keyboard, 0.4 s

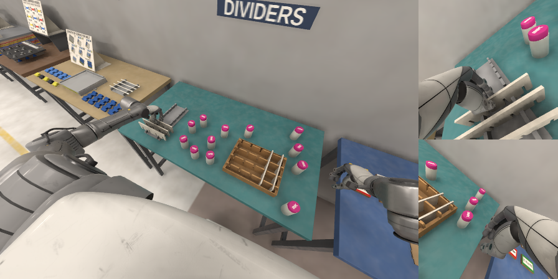R 514 563 198, 0 100 0, 41 0 91, 16, tips 16 35 134, 26 67 135, 7 67 135, -11 44 71. L -333 674 648, 0 100 0, -50 0 -87, 4, tips 17 -41 135, 26 -60 136, 7 -60 136, -11 -44 71. Base. Camera 735, 0 80 59, 100 0 0

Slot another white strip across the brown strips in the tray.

L> r8 x4 thumb 1 -12 -5 index -2 3 -2 middle -1 2 -3 ring 0 0 -2
